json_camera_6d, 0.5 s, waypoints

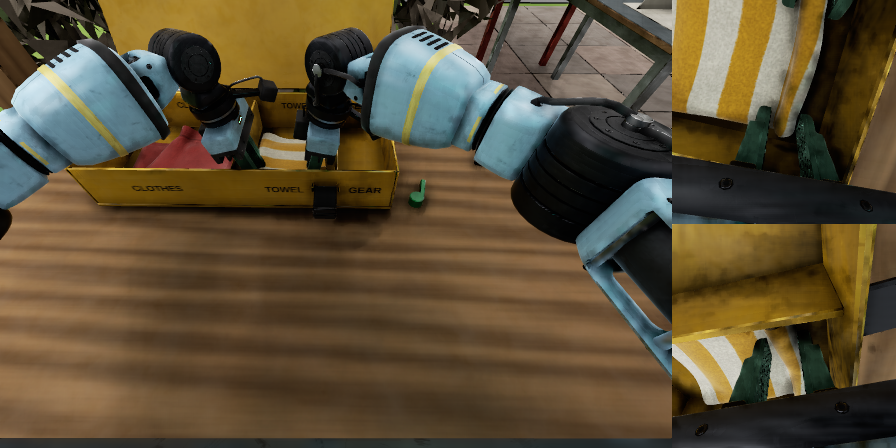R -45 -104 563, -24 54 81, -1 83 -56, 26. L -150 -105 563, 24 54 80, -1 83 -56, 25. Base. Head 0 52. Camera 440, 0 -62 -79
{"right": {"position": [-0.045, -0.104, 0.563], "rotation": [0.971, 0.138, 0.197, -0.005, 0.832, -0.555], "gripper": 0.026}, "left": {"position": [-0.150, -0.105, 0.563], "rotation": [0.970, -0.132, -0.207, -0.006, 0.831, -0.557], "gripper": 0.025}, "base": [0.000, 0.000, 0.000], "head": [0.001, 0.906]}

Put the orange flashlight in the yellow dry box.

{"right": {"position": [-0.037, -0.146, 0.503], "rotation": [0.974, 0.120, 0.194, -0.004, 0.859, -0.511], "gripper": 0.026}, "left": {"position": [-0.170, -0.154, 0.494], "rotation": [0.980, -0.099, -0.174, -0.005, 0.856, -0.517], "gripper": 0.025}, "base": [0.000, 0.000, 0.000], "head": [0.001, 0.905]}
